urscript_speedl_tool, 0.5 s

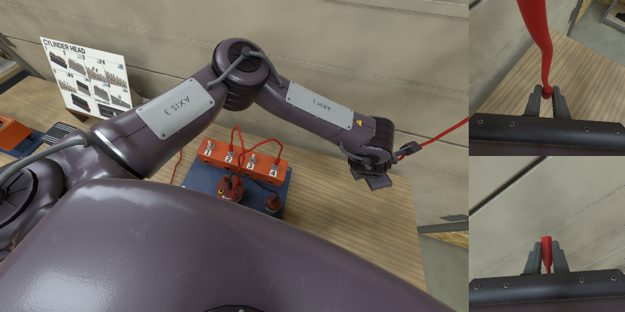R 519 70 283, 33 43 84, 76 41 -51, 16. L 437 496 198, 62 77 11, 16 1 -99, 17. Base. Camera 1516, 0 88 48, 100 0 0

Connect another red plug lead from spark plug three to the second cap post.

speedl(in_tool([-0.048, 0.007, 0.006, -0.11, -0.21, 0.03]), a=5) # right
rq_move(255) # right
speedl(in_tool([-0.003, -0.010, -0.061, -0.02, 0.00, 0.02]), a=5) # left
rq_move(255) # left
set_base([0.000, 0.000, 0.000])
